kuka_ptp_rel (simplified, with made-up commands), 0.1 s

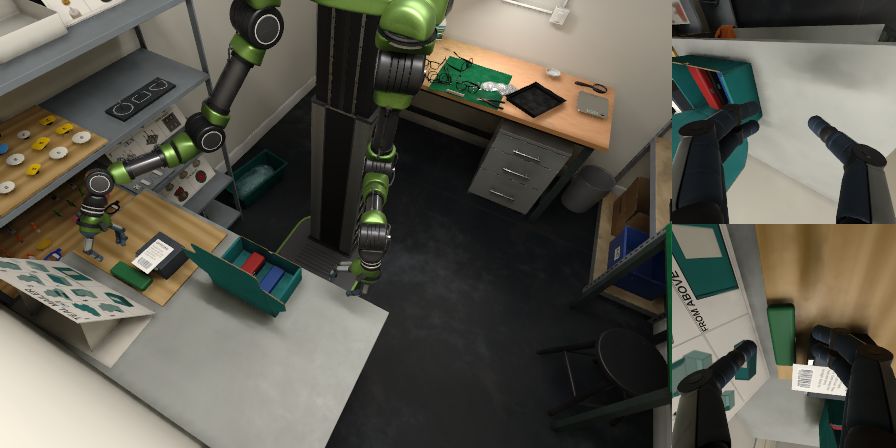R joints 25 32 60 31 -53 146, 702 -430 924, 13 13 -98, -99 -2 -13, 61, tips 0 -40 145, 12 38 146, -12 39 147. L joints 20 -9 117 -6 -88 -110, 442 287 932, 24 -47 -85, 14 88 -45, 54, tips 0 36 145, 12 -35 146, -12 -35 146. Torso joints 721. Base. Camera 957 467 1979, -55 -24 -80, -47 88 6

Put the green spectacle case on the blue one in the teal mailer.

R: PTP_REL {A1 0.01, A2 -0.03, A3 0.14, A4 -0.03, A5 -0.09, A6 0.06}
R: GRIP(61.9)
L: PTP_REL {A1 0.01, A2 0.00, A3 0.09, A4 0.01, A5 -0.08, A6 -0.01}
L: GRIP(54.5)
